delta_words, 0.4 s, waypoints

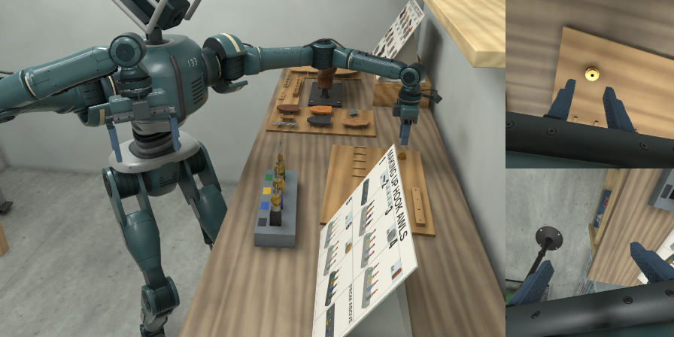R -230 450 901, 8 99 -12, 94 -4 34, 110. L 468 663 1381, -1 100 0, -17 0 -99, 41. Base. Camera 1565, -1 48 87, 100 2 0

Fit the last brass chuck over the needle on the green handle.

R right 0 L right 3 down 60 near 4 tipaway 0 B500500500
